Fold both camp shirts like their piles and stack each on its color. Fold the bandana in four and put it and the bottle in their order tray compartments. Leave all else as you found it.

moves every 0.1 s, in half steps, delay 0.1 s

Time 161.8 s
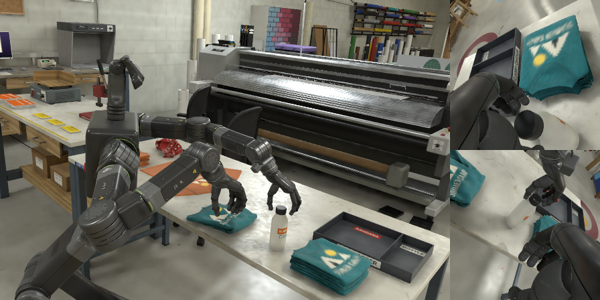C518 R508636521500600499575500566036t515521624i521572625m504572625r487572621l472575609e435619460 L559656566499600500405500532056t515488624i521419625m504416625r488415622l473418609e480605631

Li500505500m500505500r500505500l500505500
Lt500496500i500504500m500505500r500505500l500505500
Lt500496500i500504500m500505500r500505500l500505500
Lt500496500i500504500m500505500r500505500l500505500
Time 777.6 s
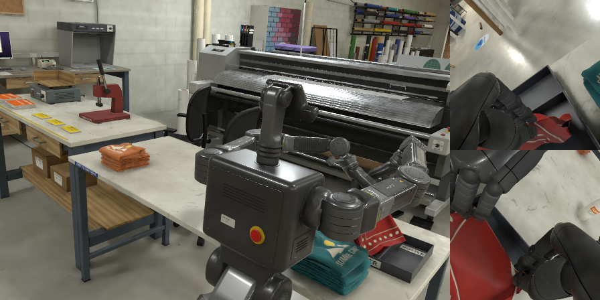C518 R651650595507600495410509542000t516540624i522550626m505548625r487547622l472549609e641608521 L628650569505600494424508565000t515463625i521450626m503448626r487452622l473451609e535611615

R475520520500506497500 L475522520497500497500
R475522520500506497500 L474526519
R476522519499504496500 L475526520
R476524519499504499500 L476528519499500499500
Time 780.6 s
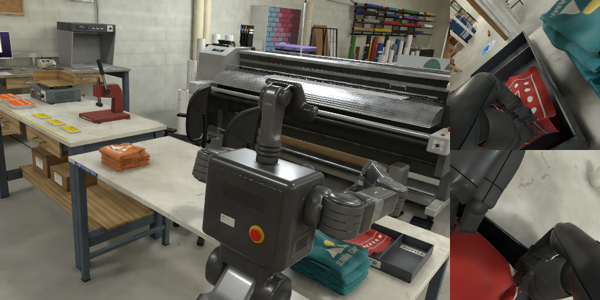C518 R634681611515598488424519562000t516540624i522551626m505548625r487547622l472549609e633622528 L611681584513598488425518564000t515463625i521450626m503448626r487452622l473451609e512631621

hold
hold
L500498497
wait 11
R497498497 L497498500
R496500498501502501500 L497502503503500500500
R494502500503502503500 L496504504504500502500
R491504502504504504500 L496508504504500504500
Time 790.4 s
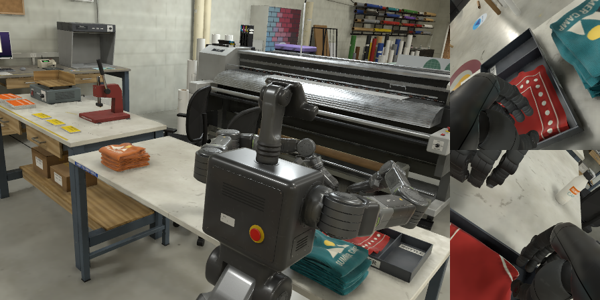C518 R638672607494600505426492566019t515530624i521564625m504564626r487564622l472566609e643626516 L601659590499600500418499558019t515470624i521436625m504436625r487436622l473434609e507614625

R508524488504500504500 L471476516501488499500e464482505
R506522489504500504500 L471478516500486497500
R505524490504500504500 L471480516499486499500
R505526490504500504500 L472480517499486499500
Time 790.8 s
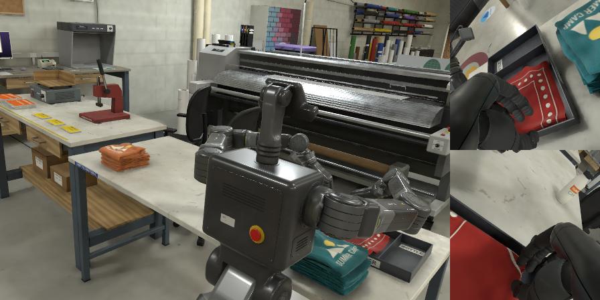C518 R639677605491599508426488566019t515530624i521564625m504564626r487564622l472566609e643629513 L596655593500600500413500550019t515470624i521436625m504436625r487436622l473434609e500611626

R506524492504500504500 L474478519499486499500
R505524493504500504500 L472478517499484499500
R503520494504500504500 L472478517499484499500
R500520497504500504500 L472478517499484499500
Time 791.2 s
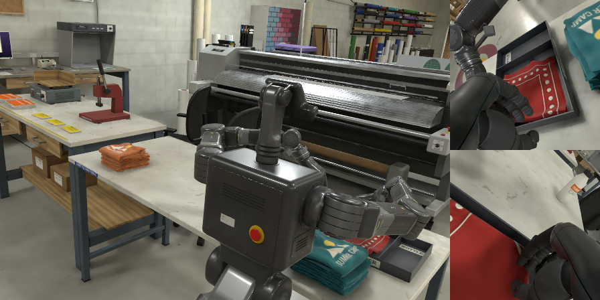C518 R640682605488599511426484566019t515530624i521564625m504564626r487564622l472566609e643633513 L591651597501600499409502541019t515470624i521436625m504436625r487436622l473434609e492609626

R496518501 L475478520500484497500
R493516507503500503500 L476478522500482497500
R490512507 L478480523500482497500
R488508508503500503500 L479480524499482499500
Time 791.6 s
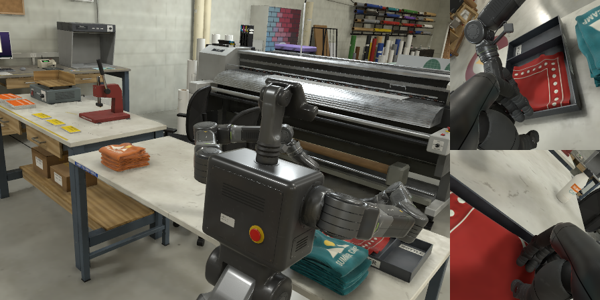C518 R640686605486598512427481566018t515530624i521564625m504564626r487564622l472566609e641635514 L586647601503600499405504530019t515470624i521436625m504436625r487436622l473434609e485608625

R488504508 L479482525500482497500
R487502509 L482482525500482497500e469488496
R488502508 L480484526500482497500
R487500506 L482484527499482499500
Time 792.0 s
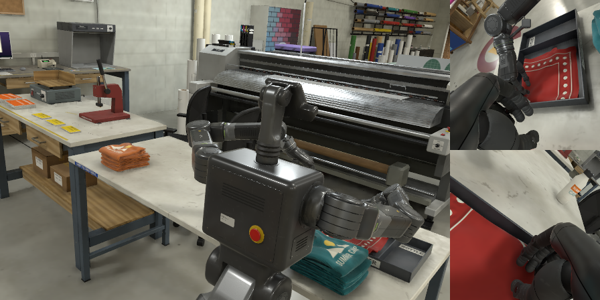C518 R637687607485598513427480565018t515530624i521564625m504564626r487564622l472566609e640636516 L582644607505600499402506519019t515470624i521436625m504436625r487436622l473434609e479606625

R488498508 L483486526500484497500
R487498506 L486488526500484497500
R491500505 L489492521500488497500
R494500503 L489494515500490500500
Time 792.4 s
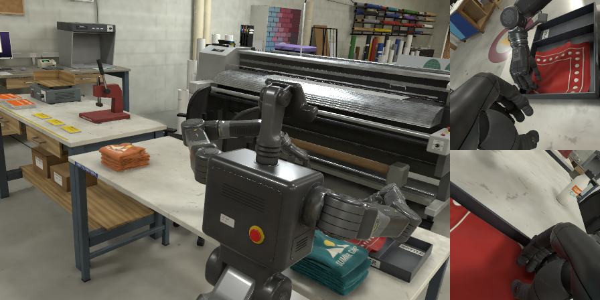C518 R635687609485598513427480565018t515530624i521564625m504564626r487564622l472566609e639636517 L579642612507600499401507508019t515470624i521436625m504436625r487436622l473434609e475606624

hold
hold
R499498499t499500501
hold
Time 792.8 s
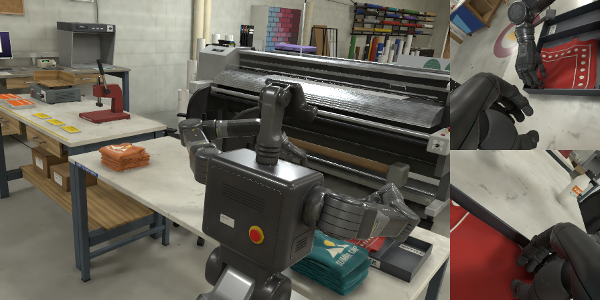C518 R634687610485598513427480565019t515530624i521564625m504564626r487564622l472566609e638636517 L578642614507600499400507505019t515470624i521436625m504436625r487436622l473434609e474606623

hold
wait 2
L503496497
Rt499500499
hold
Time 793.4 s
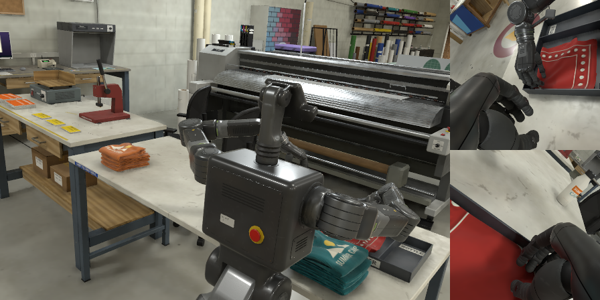C518 R634687610485598513427480565019t515530625i521564625m504564626r487564622l472566609e638636517 L578641614507600499400507505019t515470624i521436625m504436625r487436622l473434609e474606623

hold
hold
hold
R502484496 L499498501500498500500t500506500i500494500m500494500r500493500l500494500
R503468494e510480493 L497498508500496500500t500512500i500488500m500488500r500489500l500488500
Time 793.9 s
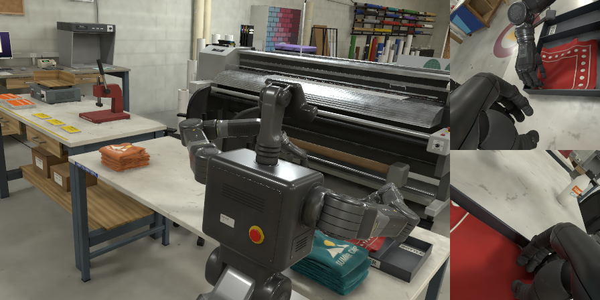C518 R634687610485598513427480565019t514530624i521564625m504564626r487564622l472566609e639636517 L578641614507600499400507505022t515472624i521435625m504435625r487434622l473432609e474606623

R505446490 L496496522500492500500t500516500i500484500m500484500r500485500l500487500
R505434485500502500500t501500500 L496494534500490500500t500517500i500483500m500483500r500484500l500483500
R505424476499508499500 L495492545499484501500t500513500i500488500m500487500r500486500l500487499
R508422471496516496500 L495490554499480501500i500493500
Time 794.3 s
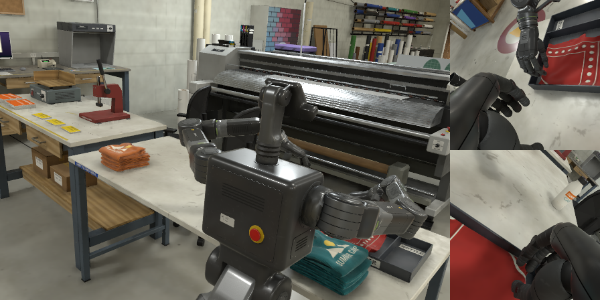C518 R635676608486598513428481567019t515530624i521564625m504564626r487564622l472566609e643631513 L578641620507600499400507498062t515491624i521414625m504415625r487415622l472411609e473606623

R513420461495522494500 L496488564500476503500
R514420453493526495500e543452434 L494488571501474501500
R514422444493528495500 L497486573501472501500
R514428438493528495500 L497486573501472501500l499496499
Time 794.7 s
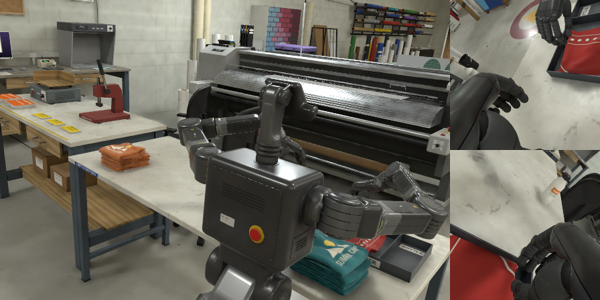C518 R638661600491599511439486578019t515530624i521564625m504564626r487564622l472566609e652622500 L576639634506600500402506481067t515494624i521412625m504412625r487411622l474413610e473605623

R517442436493528495500 L497490568500474503500
R521452434493528495500 L495494566501476501500
R524460435494528497500 L496496561501480501500
R529462433496530498500 L494496559501480501500
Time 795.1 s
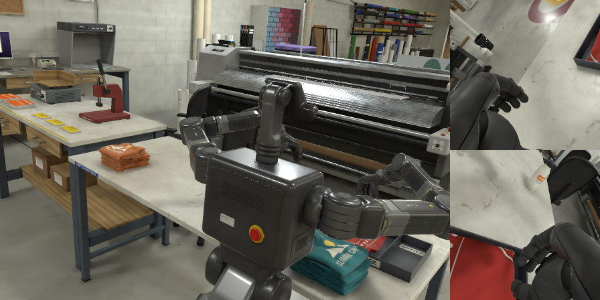C518 R642651588497600508455491589019t515530624i521564625m504564626r487564622l472566609e657616486 L576638647505600500406505466067t515494624i521412625m504412625r487411622l473410609e475605623

R533464432497532500500 L495494556500482500500
R537464431497532500500e509472427 L493494555500482500500
R540466428496530501500e506472427 L495494554500482500500e515490502
R542468427496530501500 L496496552500482503500
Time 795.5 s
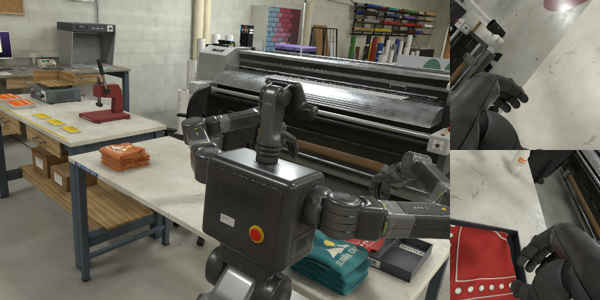C518 R650645575498600507474493596019t515530624i521564625m504564626r487564622l472566609e659611471 L574638658504600500411504455067t515494624i521412625m504412625r487411622l473409609e477604624

R545470424496532501500 L498496551501482501500
R546472423497532500500 L496500549501482501500
R545476421497532500500 L495500548500482500500
R545478421496530501500 L493500549499480501500
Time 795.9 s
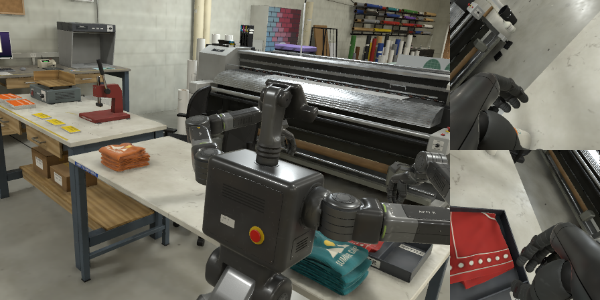C518 R659640560499600505495495600019t515530624i521564625m504564626r487564622l472566609e658609457 L574638668503600500417503444067t515494624i521412625m504412625r487411622l473409609e481603625

R543480420494530500500 L492498548499480501500
R542480418494530500500e482488433 L492498548501482501500
R541484420496532498500 L494496546501482501500
R539486421497532500500 L495496545501482501500
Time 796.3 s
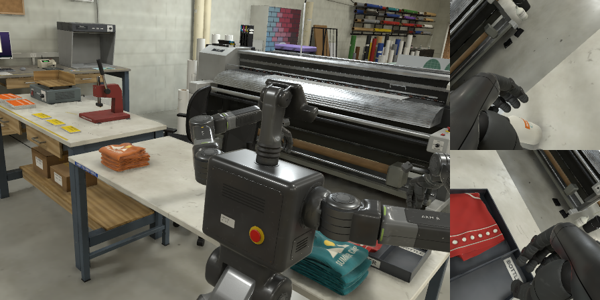C518 R667637545500600503516497599019t515530624i521564625m504564626r487564622l472566609e655607444 L573637678502600500424502435067t515494624i521412625m504412625r487411622l473409609e485602625

R539490421497532500500 L495500545500482500500
R537490425497530500500 L494500546500482500500
R536494427496532498500 L494502546500482500500
R532496428497532500500 L495502545500482500500
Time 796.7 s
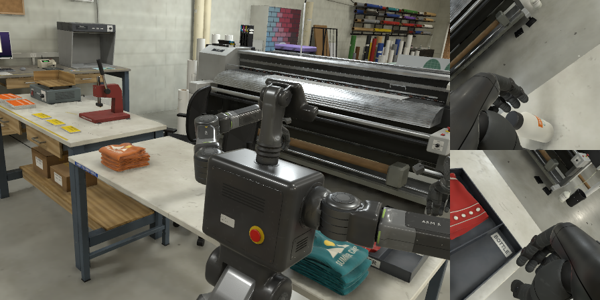C518 R675635530500600501536499593019t515530624i521564625m504564626r487564622l472566609e650607433 L572638686502600500433501426067t515494624i521412625m504412625r487411622l473409609e490602625

R528498426497532500500 L497504544501482501500
R525498426499532501500 L497502544501484501500
R522500423497532500500 L497504541500484500500
R521500422500532500500 L498508540500484500500
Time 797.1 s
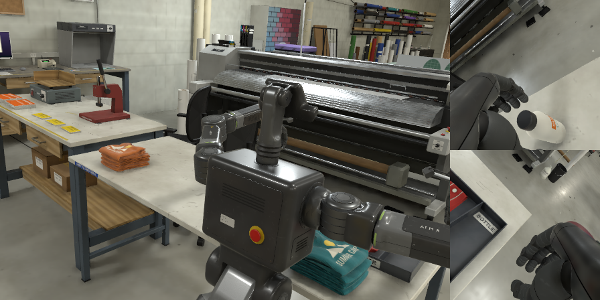C518 R680635516500600500555500583019t515530624i521564625m504564626r487564622l472566609e645608423 L571639695501600499441500419067t515494624i521412625m504412625r487411622l473409609e497602626

R519498420500530500500 L497510538500484500500
R518496419500530500500 L494510538500484500500
R515496421499530499500 L494510535500484500500
R510496428500528500500 L496510531501486501500
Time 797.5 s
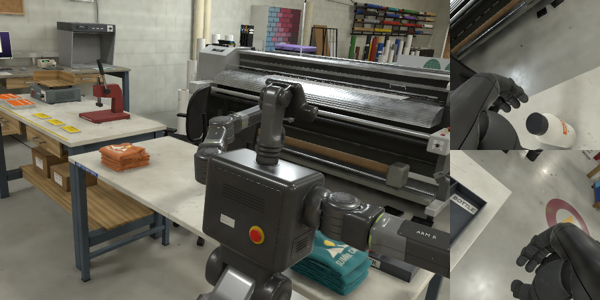C518 R684635501500600500571500570019t515530624i521564625m504564626r487564622l472566609e637609414 L571641702501600499450499413067t515494624i521412625m504412625r487411622l473409609e505603625

R507498442500522500500 L496508525501488501500
R503498459500516500500 L495504518500492500500
R500498479 L497502511
hold
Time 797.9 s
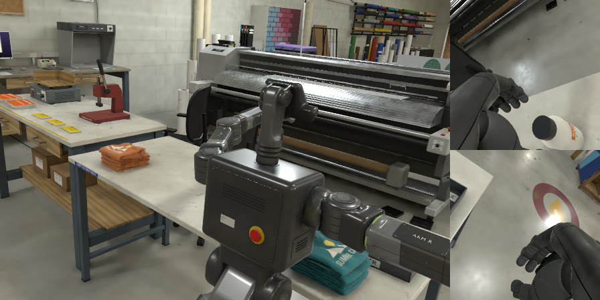C518 R686635492500600500579500561019t515530624i521564625m504564626r487564622l472566609e632610409 L570643706501600499456499410067t515494624i521412625m504412625r487411622l473409609e511603624

hold
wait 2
R499498499
L496496501
hold
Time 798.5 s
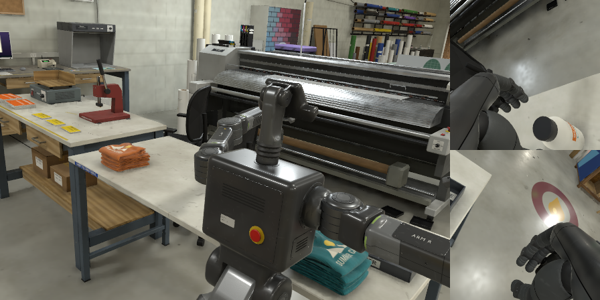C518 R686635492500600500579500561019t515530624i521564625m504564626r487564622l472566609e632610409 L570643706501600499456499410067t515494624i521412625m504412625r487411622l473409609e511603624

hold
L497498500
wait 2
L497504500
L499512501
L499522501
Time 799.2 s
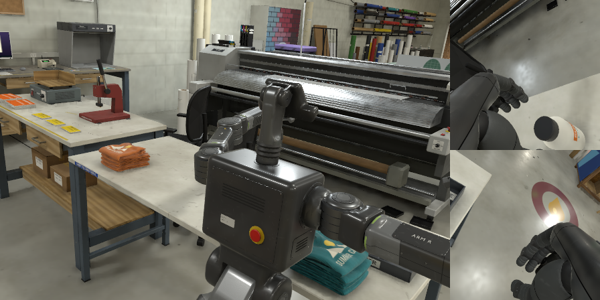C518 R686636492500600500579500561019t515530624i521564625m504564626r487564622l472566609e632610409 L570643707501600499456499410067t515494624i521412625m504412625r487411622l473409609e511603624

L500528500
L500534500501498501500
L499536501
L499536501
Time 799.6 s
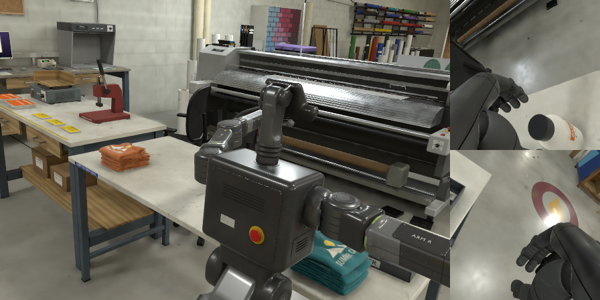C518 R686636492500600500579500561019t515530624i521564625m504564626r487564622l472566609e632610409 L570649707500600499456499410067t515494624i521412625m504412625r487411622l473409609e511606624

L499534501
L499528501
L499518501
L497510500
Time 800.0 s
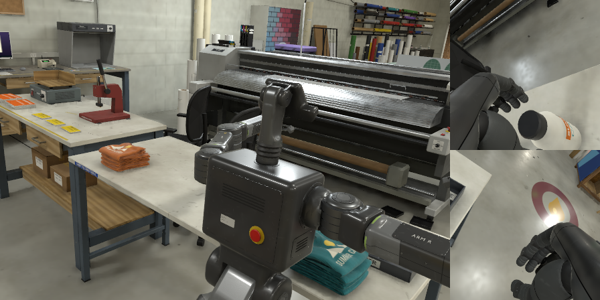C518 R686636492500600500579500561019t515530624i521564625m504564626r487564622l472566609e632610409 L571655707500600499456500410067t515494624i521412625m504412625r487411622l473409609e511609624

hold
hold
hold
Lt500494500i500505500m500505500r500505500l500505500
hold
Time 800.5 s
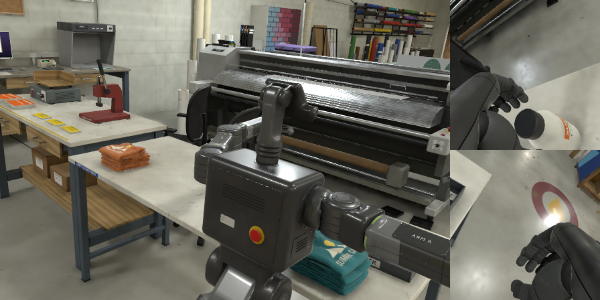C518 R686636492500600500579500561019t515530624i521564625m504564626r487564622l472566609e632610409 L570657707500600499456500410065t515493624i521413625m504413625r487412622l473411609e511610624

Lt500495500i500505500m500505500r500505500l500505500
Lt500495500i500505500m500505500r500505500l500505500
Li500505500m500505500r500505500l500506500
Lt500496500i500505500m500505500r500505500l500505500
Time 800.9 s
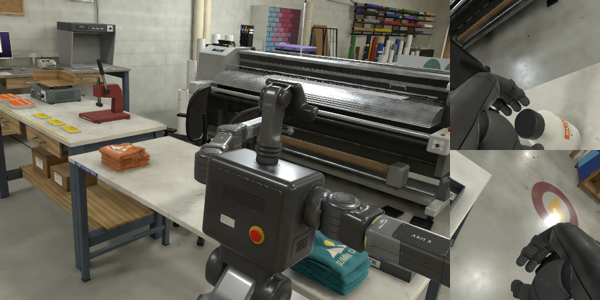C518 R686636492500600500579500561019t515530624i521564625m504564626r487564622l472566609e632610409 L570656707500600499456500410051t515486624i521420625m504420625r487419622l473419609e511610624

Lt500496500i500505500m500505500r500505500l500505500
Lt500496500i500505500m500505500r500505500l500505500
Lt500496500i500505500m500505500r500505500l500505500
Lt500496500i500505500m500505500r500506500l500505500
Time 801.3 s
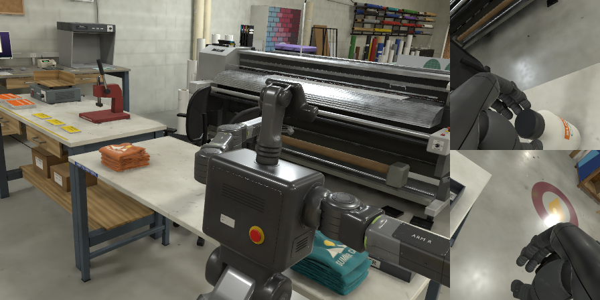C518 R686636492500600500579500561019t515530624i521564625m504564626r487564622l472566609e632610409 L570656707500600499456500410040t515482624i521426625m504426625r487426622l473426609e511610624

Lt500496500i500505500m500505500r500506500l500505500
Lt500496500i500505500m500505500r500506500l500505500
Lt500501500i500502500m500505500r500506500l500505500
Li500500499m500505500r500506500l500505500
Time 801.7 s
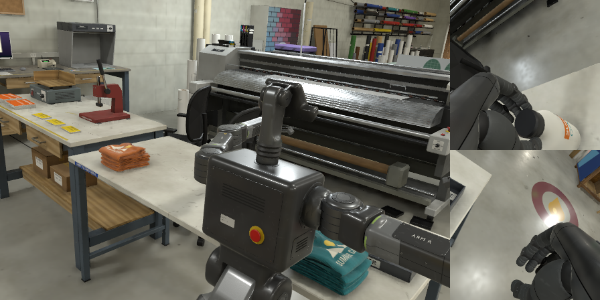C518 R686636492500600500579500561019t515530624i521564625m504564626r487564622l472566609e632610409 L570656707500600499456500410034t515480624i521430626m504433626r487433622l473432609e511610624

Lm500506500r500506500l500505500
Lt501494499i500503499m500501499r500503500l500503500
Lt501485497i500507499m500501498
Lt501486498
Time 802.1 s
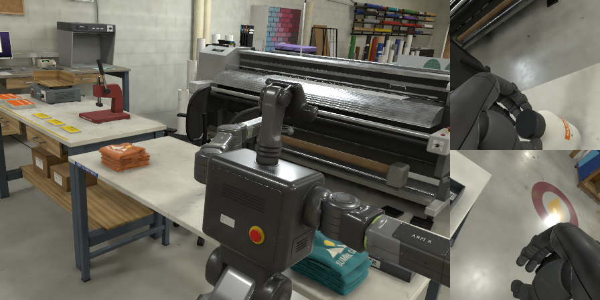C518 R686636492500600500579500561019t515530624i521564625m504564626r487564622l472566609e632610409 L570656707500600499456500410031t515479624i521431625m504434625r487438622l473436609e511610624

Lt500486498i500508499m500504499
Lt501485497i499511498m500505499
Lt501484496
Lt501482496i499513497m501507498r500501500l500501500
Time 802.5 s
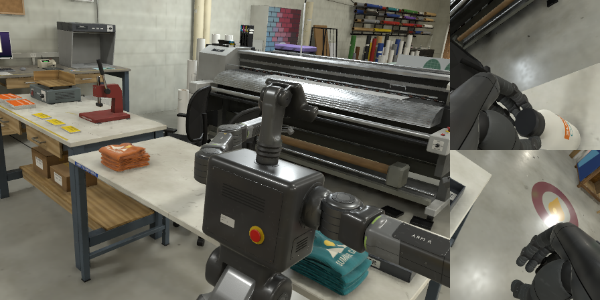C518 R686636492500600500579500561019t515530624i521564625m504564626r487564622l472566609e632610409 L570656707500600500456500410030t515478624i521431625m503435625r487438622l473436609e511610624

hold
Ll500501500
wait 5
L499500499
hold
hold
hold
L497488500
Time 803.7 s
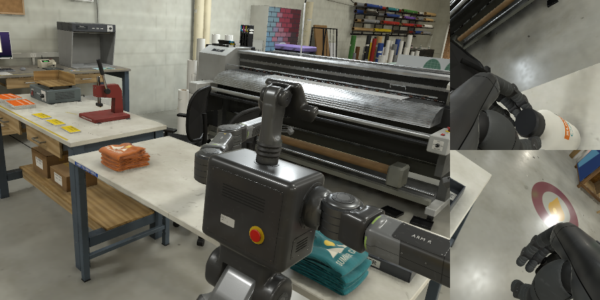C518 R686636492500600500579500561019t515530624i521564625m504564626r487564622l472566609e632610409 L570656707500600500456500410030t515478624i521431625m504435625r487439622l473438609e511610624

L497474500
L497452500m500506498e501472499
L497440497e501466499
L497438494499502499500t502480495i500513496e500468497
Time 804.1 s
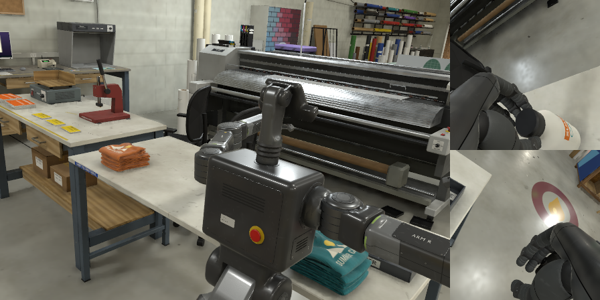C518 R686636492500600500579500561019t515530624i521564625m504564626r487564622l472566609e633610409 L570650707500600500456500410030t515478624i521431626m504435625r487439622l473438609e511606624

L499448490499504499500t502478494i500515496e499476499
L505460485499508499500t502475493i499516495m501507497
L512466475500512500500t503474492i499516495
L520474463500514500500
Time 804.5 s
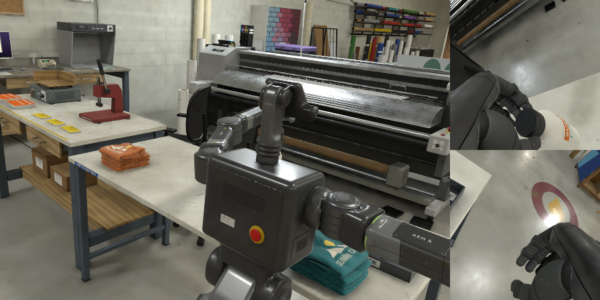C518 R686635492500600500579500561019t515530624i521564625m504564626r487564622l472566609e632609409 L572641704501600499452499412029t514477624i521431625m504435625r487439622l473438609e510602624

L526474455500514500500t503475493i499517495
L529476449500514500500
L534478442500514500500
L538480435500514500500
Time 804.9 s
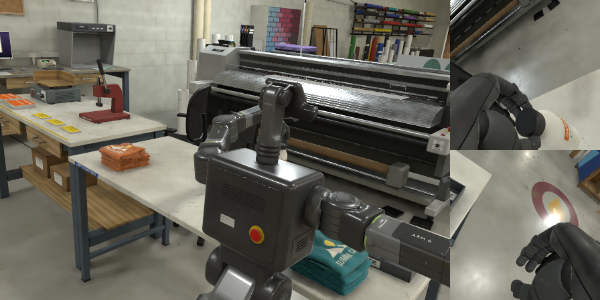C518 R686636492500600500579500561019t515530624i521564625m504564626r487564622l472566609e632609409 L578637695500600499444499417029t515477624i522431625m504435625r487439622l473438609e505601625

L542484430499514499500e487488501
Re503506503 L544486427499514499500
L542488430499514499500
L541490433500514500500
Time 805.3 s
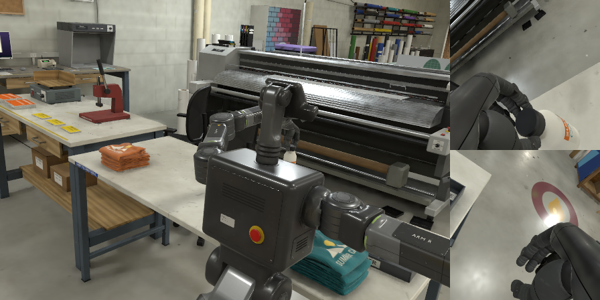C518 R686636492500600500579500561019t515530624i521564625m504564626r487564622l472566609e633610409 L586635682500600499437500423029t515477624i522431625m504435625r487439622l473438609e503599625

L540490437500514500500
L537494439500512500500e509492498
Re501500501 L534496442499512499500e509492498
L534498445499512499500e509494498
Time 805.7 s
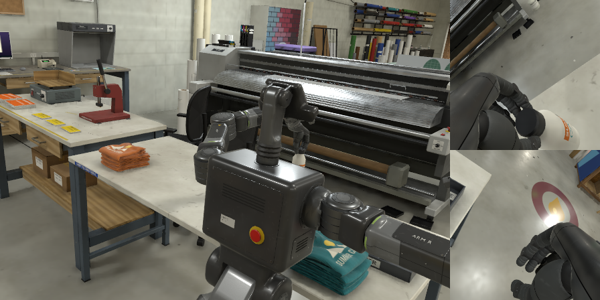C518 R686635492500600500579500561019t515530624i521564625m504564626r487564622l472566609e632609409 L594634670501600500431500428029t515477624i522431625m504435625r487439622l473438609e504598624

L532502446497512500500e514500498
L532498446500512500500e514498498
L532496446500512500500e516496496
L531500445500510500500e516498496
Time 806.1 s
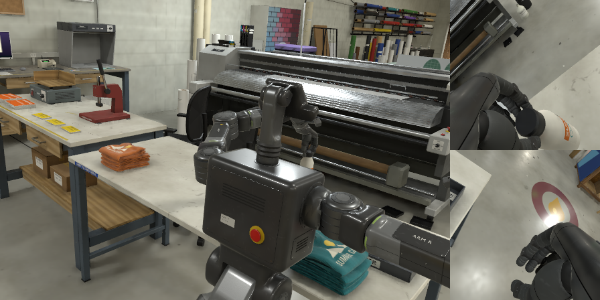C518 R686636492500600500579500561019t515530624i521564625m504564626r487564622l472566609e633610409 L601634660500600499425500434029t515477624i522431625m504435625r487439622l473438609e507598624

L532496446499510499500e519498497
L532496446500510500500e520496495
L532498446500512500500e523498495
L535496446500512500500e524498494
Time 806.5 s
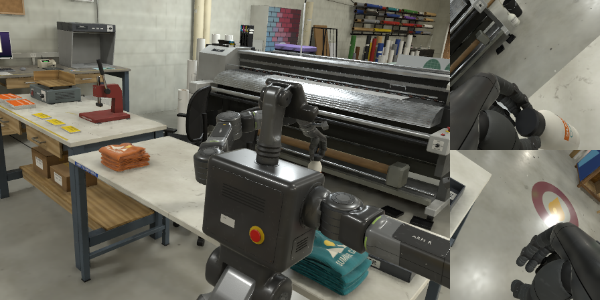C518 R686636492500600500579500561019t515530624i521564625m504564626r487564622l472566609e633610409 L608634650500600499421500439029t515477624i522431625m504435625r487439622l473438609e511597623

Re501498501 L535496446499512499500t504475493m500507498e526496493
L535498446500510500500
L534494445500510500500
L534500445500510500500
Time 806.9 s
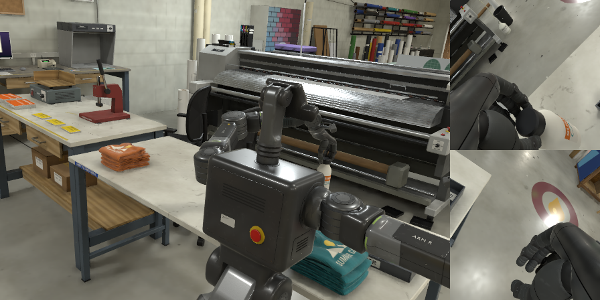C518 R686636492500600500579500561019t515530624i521564625m504564626r487564622l472566609e633610409 L615634639500600499416499445029t515477624i522431625m504435625r487439622l473438609e516596622

L532500446499512499500
L532498443500512500500
L532498443500510500500
L534496442500510500500
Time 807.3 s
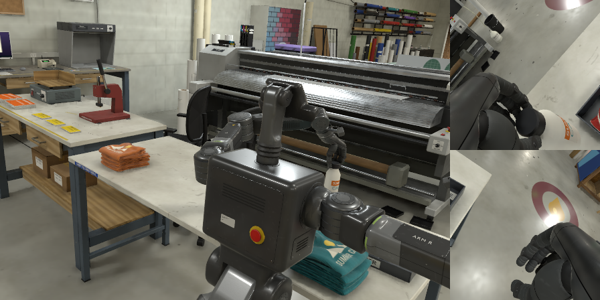C518 R686636492500600500579500561019t515530624i521564625m504564626r487564622l472566609e633610409 L622634628500600499413499452029t515477624i522431625m504435625r487439622l473438609e522597620

L532496443499510499500e530492486
L531496445499512499500
L531496445501512499500
L531496445500512500500
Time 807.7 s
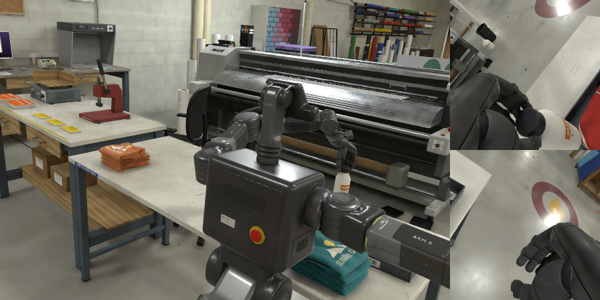C518 R686636492500600500579500561019t515530624i521564625m504564626r487564622l472566609e633610409 L629634618500600499409500458029t516477624i522431625m504435625r487439622l473438609e528596617

L532496443500510500500
L534496445500510500500
L534498445500510500500i499518494
L532496446499510499500e538494476
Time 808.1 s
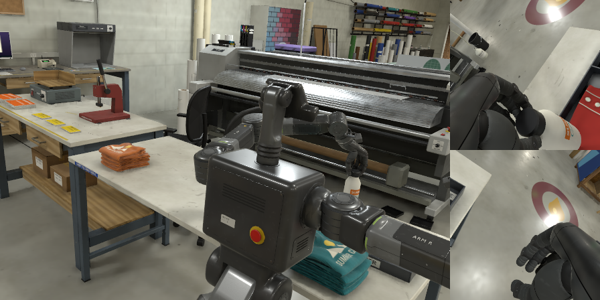C518 R686636492500600500579500561019t515530624i521564625m504564626r487564622l472566609e633610409 L636634607500600499406499465029t516477624i522431625m504435625r487439622l473438609e536596613

L529496446499508499500e535494476
L531496445501508499500e537490472
L531498445501508499500
L532498443501508499500
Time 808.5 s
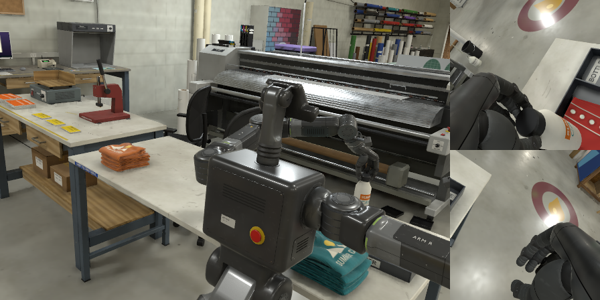C518 R686635492500600500579500561019t515530624i521564625m504564626r487564622l472566609e633610409 L642634597500600499405500470029t515477624i522431625m504435625r487439622l473438609e542594608

L530502443499508499500
L531498442500510500500
L531500445500510500500
L531500445500508500500
